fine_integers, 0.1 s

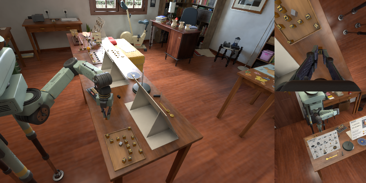R 579 -80 110, 0 -1 -100, -88 47 0, 13. Base. Camera 457 -680 746, 37 71 -60, 90 -42 6
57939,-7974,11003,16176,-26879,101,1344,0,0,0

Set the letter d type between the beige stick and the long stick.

58158,-2512,10993,14760,-27659,27,951,-5,-15,2
